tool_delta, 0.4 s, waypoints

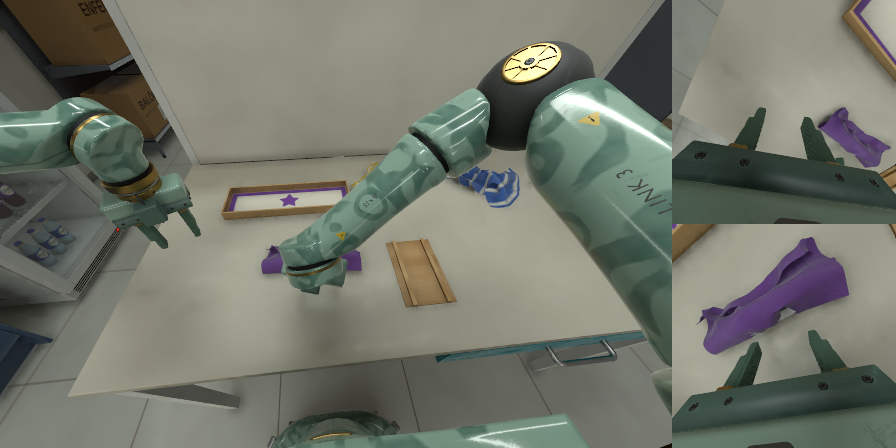R -42 458 251, -4 92 38, 98 11 -16, 66. L -316 359 284, 0 100 -1, 86 1 51, 50. Base. Head -6 49. Camera 1310, 0 75 66, 100 0 0

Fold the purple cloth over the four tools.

R493506508501508476501 L500501500 B500500500 E504500
